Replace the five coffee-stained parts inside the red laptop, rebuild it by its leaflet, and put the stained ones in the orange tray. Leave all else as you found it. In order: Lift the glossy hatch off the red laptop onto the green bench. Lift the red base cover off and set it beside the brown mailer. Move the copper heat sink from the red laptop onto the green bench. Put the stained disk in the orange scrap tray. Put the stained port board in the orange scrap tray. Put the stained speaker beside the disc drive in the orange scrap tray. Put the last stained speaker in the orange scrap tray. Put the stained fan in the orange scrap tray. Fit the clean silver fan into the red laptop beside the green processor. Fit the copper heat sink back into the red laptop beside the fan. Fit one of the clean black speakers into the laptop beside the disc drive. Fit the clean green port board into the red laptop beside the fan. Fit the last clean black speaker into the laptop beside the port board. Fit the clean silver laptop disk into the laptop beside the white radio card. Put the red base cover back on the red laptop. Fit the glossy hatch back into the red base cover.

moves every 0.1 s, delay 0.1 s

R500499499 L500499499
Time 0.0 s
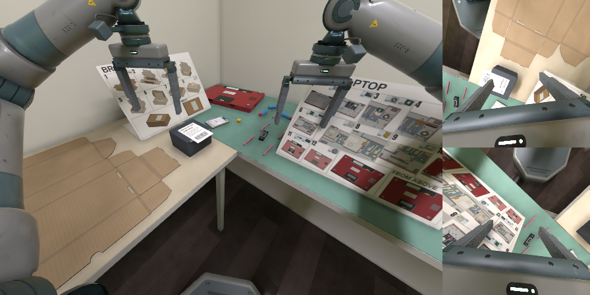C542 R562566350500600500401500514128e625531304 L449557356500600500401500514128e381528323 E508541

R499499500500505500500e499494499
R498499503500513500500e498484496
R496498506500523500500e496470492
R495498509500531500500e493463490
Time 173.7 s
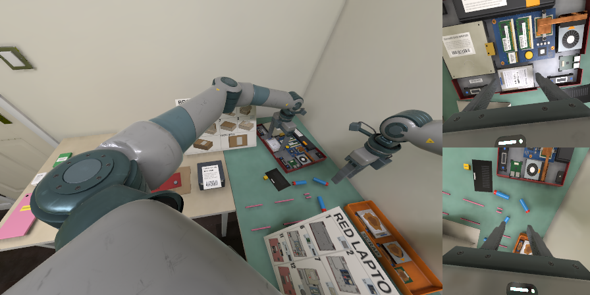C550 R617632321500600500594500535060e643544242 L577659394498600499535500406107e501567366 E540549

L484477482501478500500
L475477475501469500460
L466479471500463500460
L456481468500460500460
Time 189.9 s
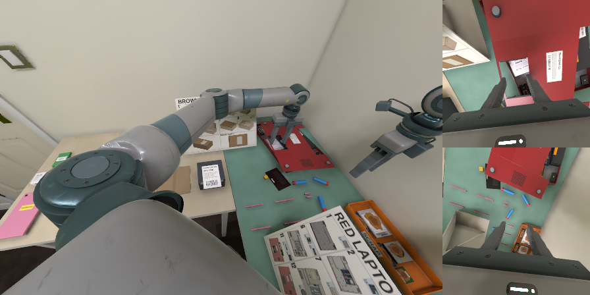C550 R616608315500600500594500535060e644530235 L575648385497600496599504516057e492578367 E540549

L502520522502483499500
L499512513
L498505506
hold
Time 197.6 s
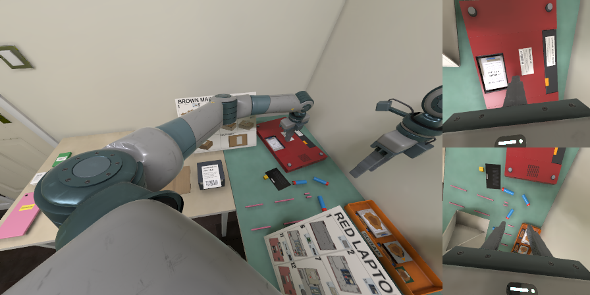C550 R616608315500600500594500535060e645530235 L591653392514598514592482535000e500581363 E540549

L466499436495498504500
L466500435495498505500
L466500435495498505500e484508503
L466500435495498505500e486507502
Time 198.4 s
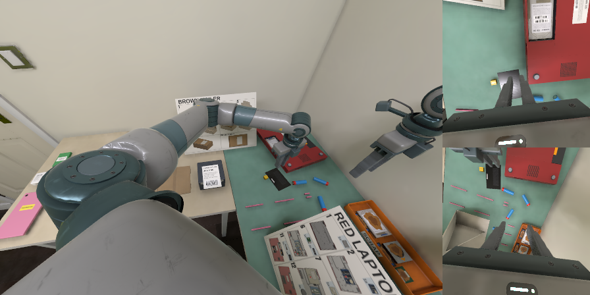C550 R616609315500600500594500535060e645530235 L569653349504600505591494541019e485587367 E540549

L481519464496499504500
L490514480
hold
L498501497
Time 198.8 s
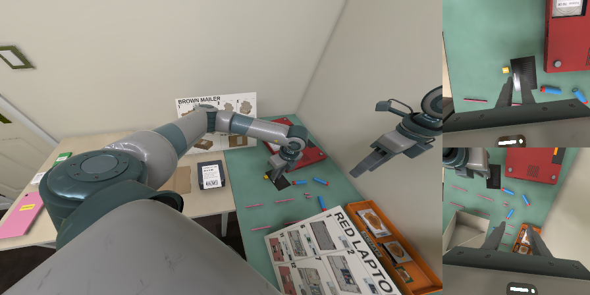C550 R616609315500600500594500535060e645530235 L563659337501600501591499542019e483593365 E540549

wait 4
L499500500
hold
hold
hold
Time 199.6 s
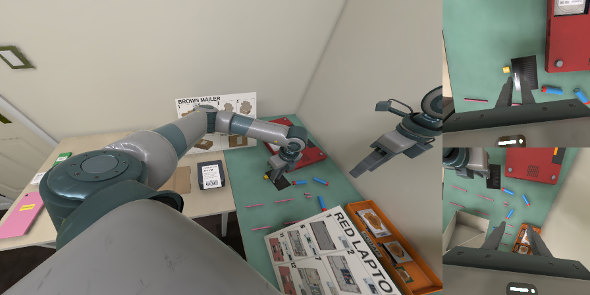C550 R616609315500600500594500535060e645530235 L563660337500600500591500542019e483594365 E540549

L499495500
L499491500
L499490500
L499493499500499500500
L499496499
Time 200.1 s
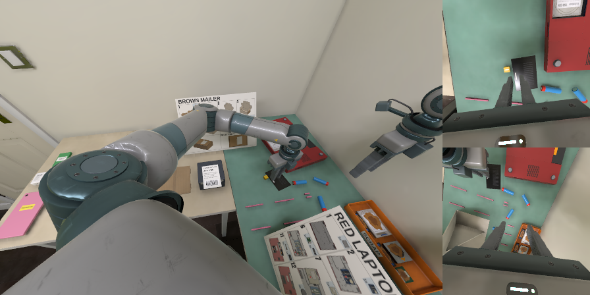C550 R616609315500600500594500535060e645530235 L563657337500600500591500542019e483593366 E540549

hold
hold
hold
L499507500
L499516500
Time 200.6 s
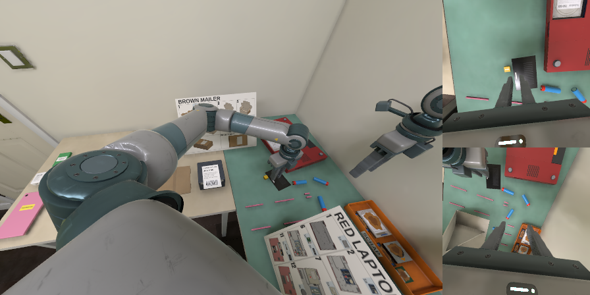C550 R616609315500600500594500535060e645530235 L563657337500600500590500543019e483592366 E540549

L499523499
L500523499
L500516499
L500508499
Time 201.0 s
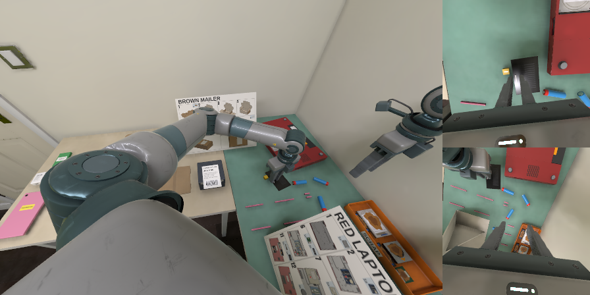C550 R616609315500600500594500535060e645530235 L563664337500600500591500542019e483596364 E540549

hold
hold
hold
L499500500500501500481
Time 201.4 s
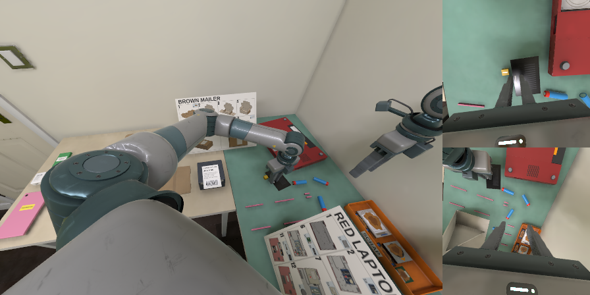C550 R616609315500600500594500535060e645530235 L563666337500600500591500542019e483597364 E540549

hold
hold
L499499500500500500500
L499497500
L499494500
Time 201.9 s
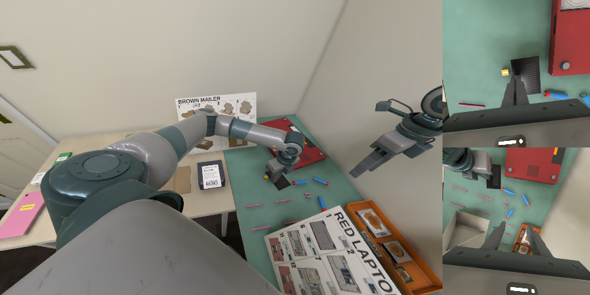C550 R616609315500600500594500535060e645530235 L563666337500600500591500542003e482597364 E540549

L499488499
L499481499
L499481499
L500487499
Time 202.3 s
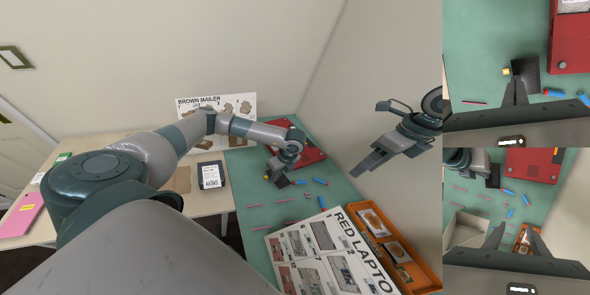C550 R616609315500600500594500535060e645530235 L563662337500600500591500542003e482595365 E540549

L500494499
hold
hold
hold
L500490508
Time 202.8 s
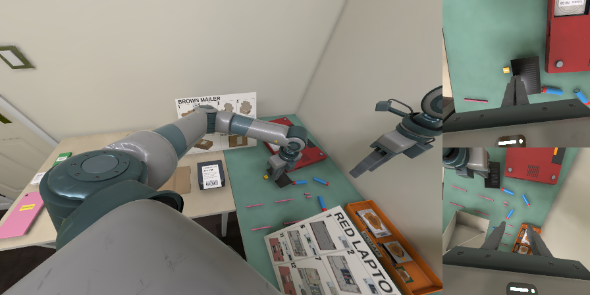C550 R616609315500600500594500535060e645530235 L563659337500600500591500542003e483594365 E540549

L501483519499501500500e499486506
L504480537499502501500e497479509
L506483550498502501500
L506489559498502501500
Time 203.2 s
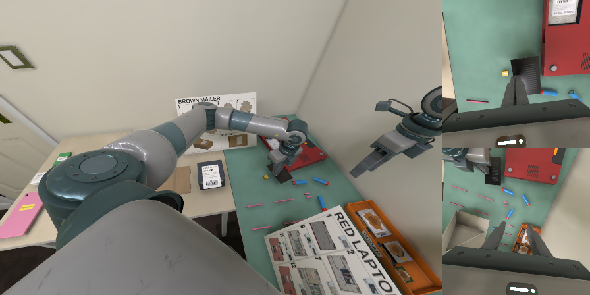C550 R616609315500600500594500535060e645530235 L564655343500600499591500541003e482590367 E540549

L507494563499502500500
L507497564500503500500
L507498564500503500500
L507500563500503500500
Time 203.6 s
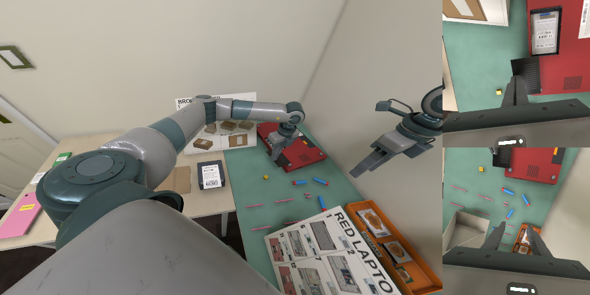C550 R616609315500600500594500535060e645530235 L566653364498600497592503538003e482585369 E540549

L507503561500502500500
L506506551500502500500
L504508538
L502506522501501500500
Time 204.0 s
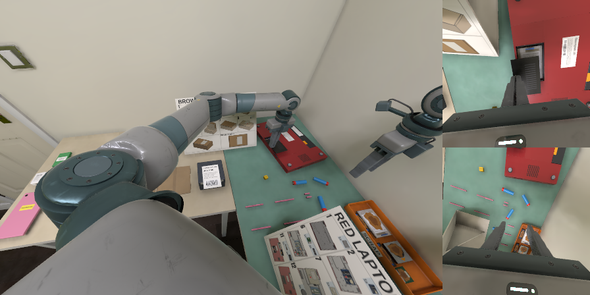C550 R616608315500600500594500535060e645530235 L569654385497600495593504536003e487582368 E540549

hold
L500500502
hold
hold
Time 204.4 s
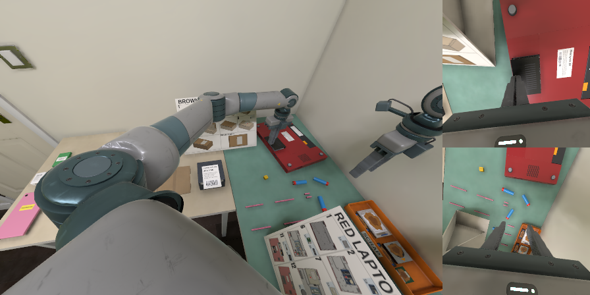C550 R616608315500600500594500535060e645530235 L569656391497600495594504535003e490581367 E540549

L500503499
L500507499501500501500
L501506501
L502503503
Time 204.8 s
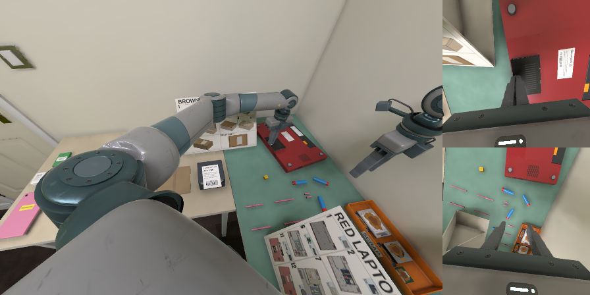C550 R616608315500600500594500535060e645530235 L569657391497600496594505535003e490582367 E540549

L502501503502500499500
L500501501503501498500
L499502500503501497500
L499503499503500498500
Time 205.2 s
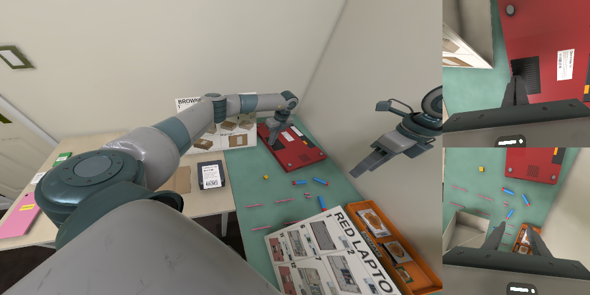C550 R616608315500600500594500535060e645530235 L570658392498600498594503534003e491582367 E540549

L499503499
hold
L499502499
L499502499
hold
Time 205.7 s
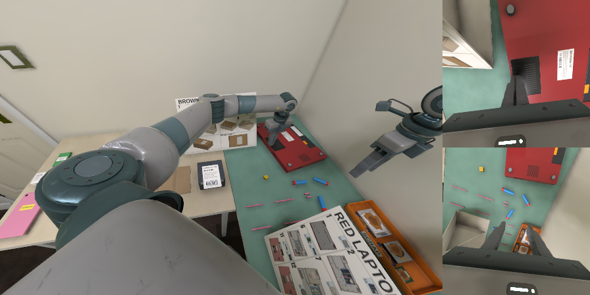C550 R616608315500600500594500535060e645530235 L570659392499600500594501535003e489583367 E540549

hold
hold
L499500499
L500498499
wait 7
L500498499500500500514
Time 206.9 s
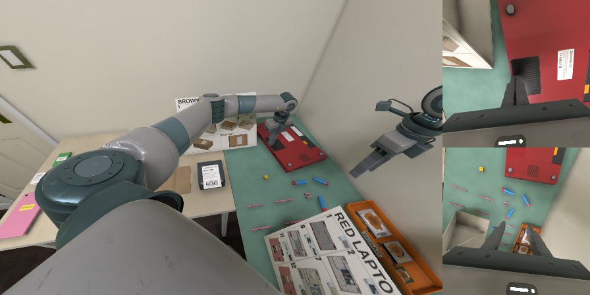C550 R616608315500600500594500535060e645530235 L570659392499600500594501535003e489583367 E540549

L500498499500500500513
hold
hold
L498496499
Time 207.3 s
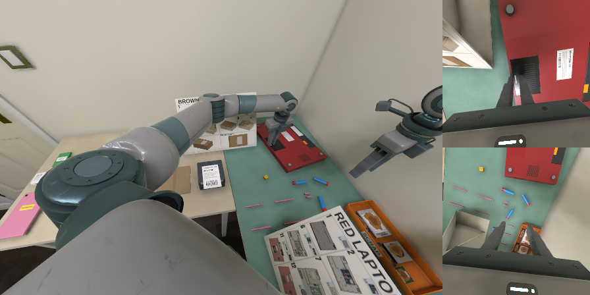C550 R616608315500600500594500535060e645530235 L570659392499600500594501535016e489583367 E540549

L498490499
L497482494
L494475485
L489470473
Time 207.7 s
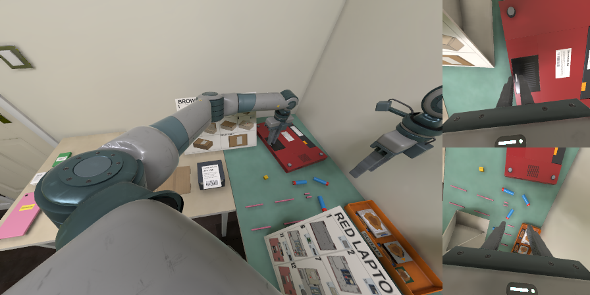C550 R616609315500600500594500535060e645530235 L569655391499600500594501535016e488582368 E540549

L484464460
L480462451500500500540
L478461446500500500540
L479465449500500500526
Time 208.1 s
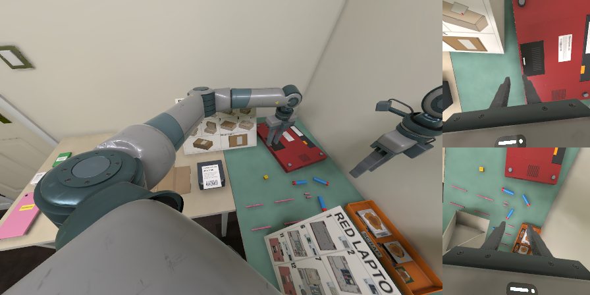C550 R616608315500600500594500535060e645530235 L564643377500600501594500535049e481578371 E540549

L482471457499500500500
L487480471
L493489484
hold
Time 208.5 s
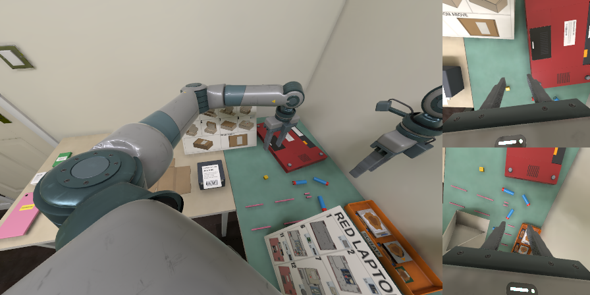C550 R616608315500600500594500535060e645530235 L559634364500600501594499535060e475576373 E540549

hold
hold
hold
hold
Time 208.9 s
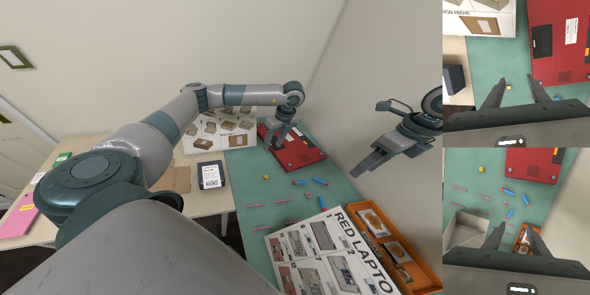C550 R616609315500600500594500535060e645530235 L559634363500600500594500535060e475575373 E540549

hold
hold
hold
hold
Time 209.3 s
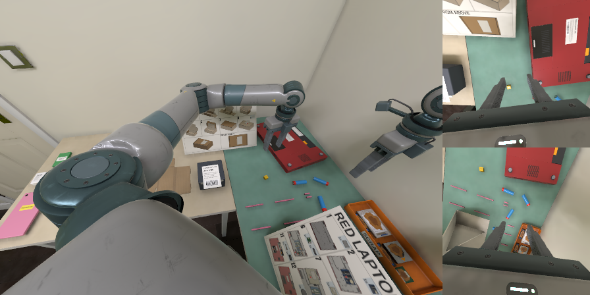C550 R616608315500600500594500535060e645530235 L559634363500600500594500535060e475575373 E540549

hold
hold
hold
hold
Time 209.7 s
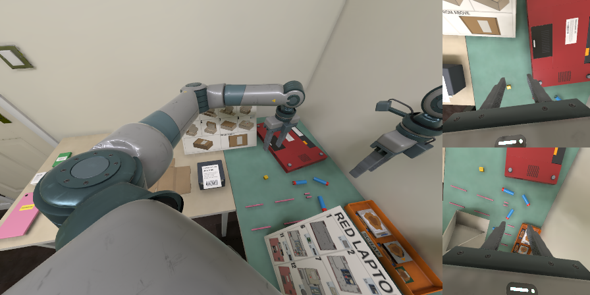C550 R616608315500600500594500535060e645530235 L559634363500600500594500535060e475575373 E540549

done
